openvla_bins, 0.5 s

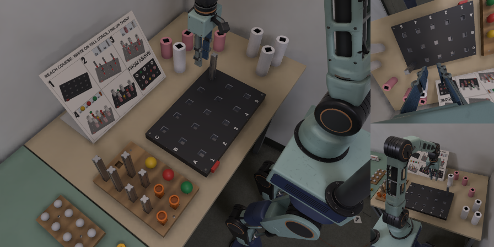R 57 -224 984, 0 56 83, -59 67 -46, 30. Camera 929, 0 -57 -82

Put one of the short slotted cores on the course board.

85 199 85 128 128 128 67
